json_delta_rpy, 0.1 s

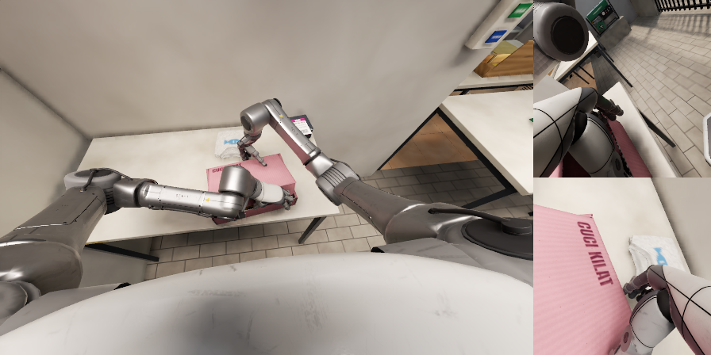R 584 -12 92, -33 -30 -90, 67 60 -44, 104, tips 9 -10 133, 25 108 136, 6 112 135, -11 113 132. L 365 -60 95, 5 1 -100, 3 100 1, 104, tips 9 9 132, 25 -111 135, 7 -112 136, -12 -113 131. Base. Camera 123 -8 723, 51 -7 -86, -13 -99 0

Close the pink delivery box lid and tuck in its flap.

{"right": {"grip": 0.86}, "left": {"position": {"x": 2.1, "y": 0.1, "z": 0.0}, "rotation": {"roll": -0.3, "pitch": 0.2, "yaw": 0.0}, "grip": 0.99}}
